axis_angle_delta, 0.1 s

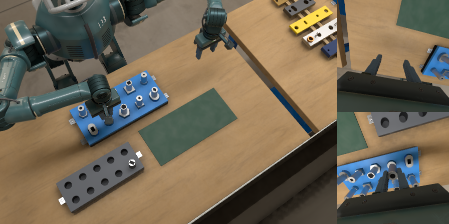R 385 -80 129, 1 0 -100, 1 -100 0, 24. L 360 379 157, 0 0 -100, 1 -100 0, 60. Base. Camera 882 -210 1253, -31 27 -91, 53 84 6

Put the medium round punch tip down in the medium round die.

right position: -0.8 0.7 -1.7; rotation: 0.48 0.88 0.02 0.2; gripper: 0.0
left position: 0.0 0.0 0.0
base: 0.0 0.0 0.0
